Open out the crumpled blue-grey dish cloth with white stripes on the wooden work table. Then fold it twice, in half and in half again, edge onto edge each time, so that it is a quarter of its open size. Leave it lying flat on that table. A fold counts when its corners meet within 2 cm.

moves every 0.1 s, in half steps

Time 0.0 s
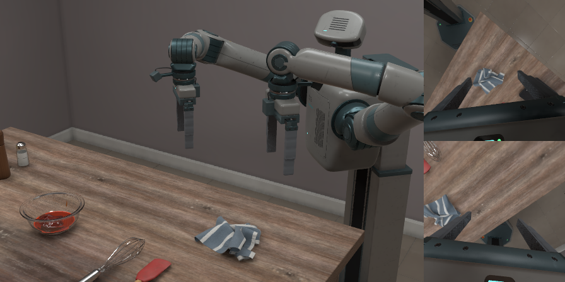C524 R478674664500600500480500598128e495624746 L540661592500600500520500402128e620609569

R502498503 L502498503
hold
L503498501500498500500
L505498497500496500500
L507498493501492502500
L511500488499488503500
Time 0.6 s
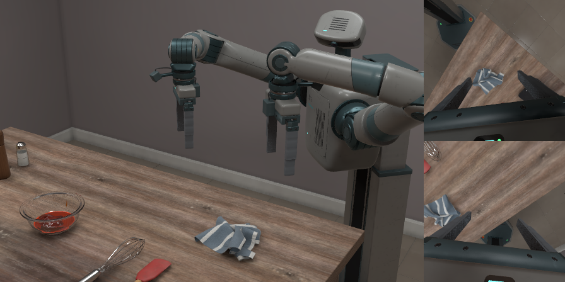C524 R478674664500600500480500598128e495624746 L540661592500600500521500402128e621609568

L513502484499482503500
L517502482501478502500e519510497
L519504478501476502500e524512496
L521504474502472503500e527516494
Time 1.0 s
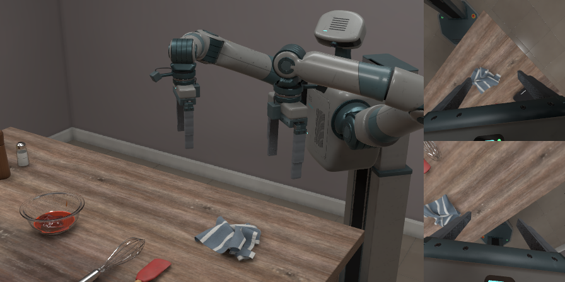C524 R478674664500600500480500598128e495624746 L543662588499600501533501405128e624612567

L524508472502468503500e529522493
L525510469502464503500e532526490
L526512468504462502500e532530490
L527514465505460504500e531532489
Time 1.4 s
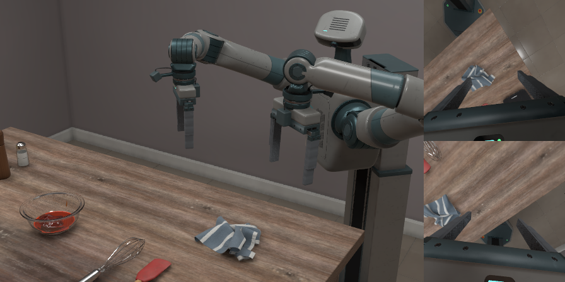C524 R478674664500600500480500598128e495624746 L546663583497600502548504412128e630616566

L527518465507458503500e533536488
L528522467507456503500e533542488
L528528467508454502500e530546487
L526530468508452502500e529550485
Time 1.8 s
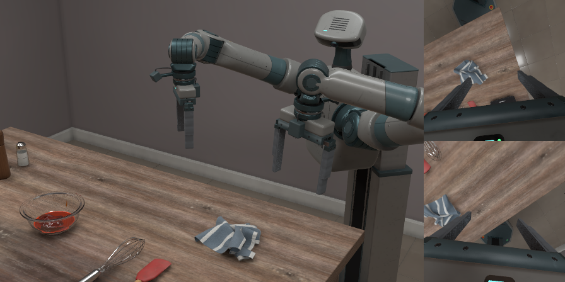C524 R478674664500600500480500598128e495624746 L550667576493600506570509429128e636623564

L525534469510450501500e524550486
L522536471509450499500e522552485
L519540475511450498500e516558484
L514542478511450498500e510560483
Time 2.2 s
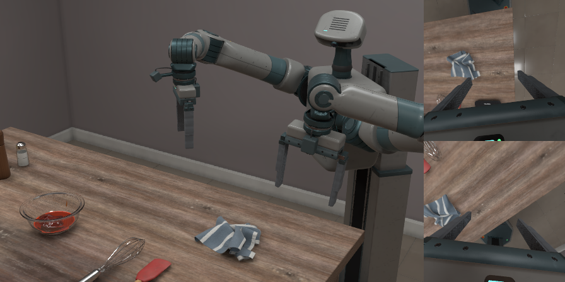C524 R478674664500600500480500598128e495624746 L554674571491599510587512453128e641632561

L509544482512450497500e508564483
L504546485512450497500e500564483
L499548491512452497500e496562483
L494548494511452495500e488566482
